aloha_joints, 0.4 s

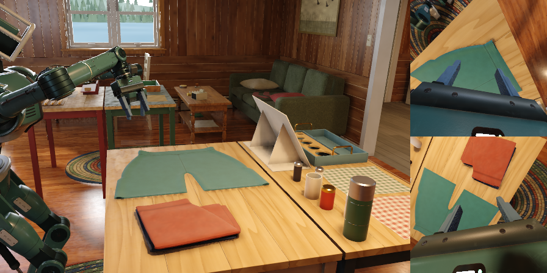R joints 118 39 -98 95 -94 103 -77, 519 -244 1123, 31 -33 -89, -78 -62 -4, 77. L joints 94 29 -84 75 92 -98 -5, 547 156 1000, 0 0 -100, 79 62 0, 77. Torso joints 366. Base. Camera 394 -1573 1462, 26 91 -31, 96 -27 1
[1.640, 0.499, -1.467, 1.315, 1.598, -1.719, -0.084, 0.70, 2.066, 0.684, -1.714, 1.660, -1.644, 1.798, -1.340, 0.70, 0.366, 0.000, 0.000, 0.000]

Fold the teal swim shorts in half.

[1.608, 0.503, -1.479, 1.274, 1.572, -1.680, -0.375, 0.64, 2.069, 0.729, -1.831, 1.804, -1.555, 1.782, -1.005, 0.64, 0.365, 0.000, 0.000, 0.000]
